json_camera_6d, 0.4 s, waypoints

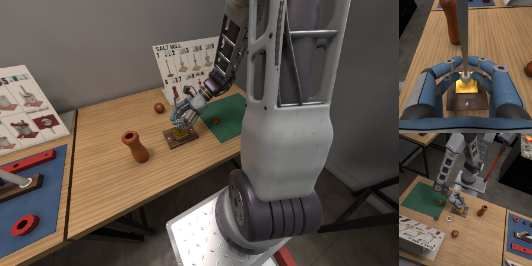R -94 -45 557, -73 66 19, -46 -67 58, 7, tips 18 -12 145, 18 10 144, -18 20 147, -18 -19 146. Camera 483, 0 -65 -76
{"arm": {"position": [-0.094, -0.045, 0.557], "rotation": [-0.511, -0.336, -0.791, -0.462, -0.669, 0.582], "gripper": 0.007, "thumb": [0.018, -0.012, 0.145], "index": [0.018, 0.010, 0.144], "middle": [-0.018, 0.020, 0.147], "ring": [-0.018, -0.019, 0.146]}}

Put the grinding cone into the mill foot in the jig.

{"arm": {"position": [-0.094, -0.038, 0.565], "rotation": [-0.511, -0.336, -0.791, -0.461, -0.669, 0.583], "gripper": 0.007, "thumb": [0.018, -0.012, 0.145], "index": [0.018, 0.010, 0.143], "middle": [-0.018, 0.011, 0.144], "ring": [-0.018, -0.011, 0.144]}}
